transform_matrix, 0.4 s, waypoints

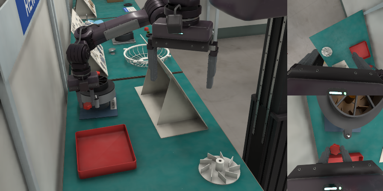R 532 -272 884, -1 0 -100, -100 3 1, 35. L 344 237 1208, 0 0 -100, 82 -57 0, 110. Base. Camera 562 795 1514, -20 -84 -50, -97 26 -4
right matrix: -0.029 -1.000 -0.012 0.532 -1.000 0.029 0.003 -0.272 -0.003 0.012 -1.000 0.884; gripper: 0.035
left matrix: 0.573 0.819 0.001 0.344 0.819 -0.573 0.000 0.237 0.000 0.001 -1.000 1.208; gripper: 0.110
base: 0.000 0.000 0.000

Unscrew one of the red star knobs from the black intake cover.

right matrix: -0.742 -0.671 -0.005 0.537 -0.671 0.742 0.003 -0.266 0.002 0.005 -1.000 0.833; gripper: 0.000
left matrix: 0.573 0.820 0.003 0.344 0.820 -0.573 0.001 0.237 0.003 0.002 -1.000 1.208
base: 0.000 -0.001 0.001
